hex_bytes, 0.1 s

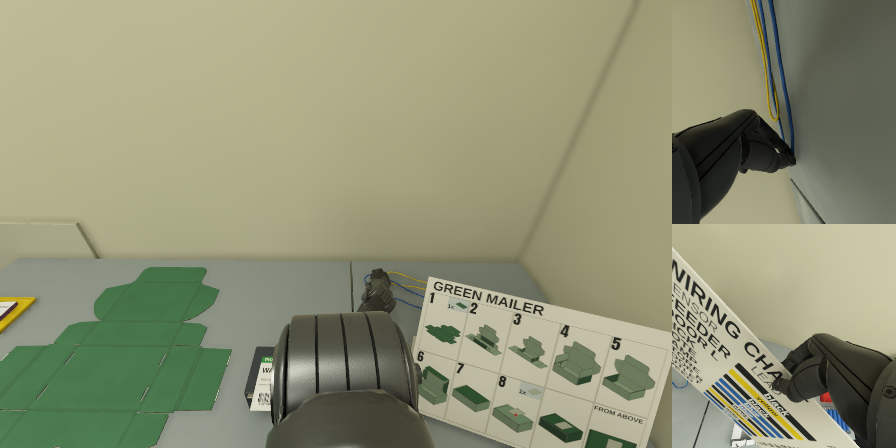R 287 159 -793, -17 98 10, 87 19 -46, 0, tips 13 33 104, 18 43 105, 3 43 104, -10 42 102, -23 41 91. L 108 702 685, -47 60 65, -80 3 -60, 0, tips 12 -35 105, 14 -44 106, 6 -37 55, -8 -34 50, -18 -34 45. Base. Head 86 34. Camera 1562, 0 56 83, 100 0 0

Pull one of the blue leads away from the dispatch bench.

800800800800800800FFF8008008008008008008008008008008008008008008007E98007F3800800800FFF800800800800800800800800800800800800800800800800800800800800
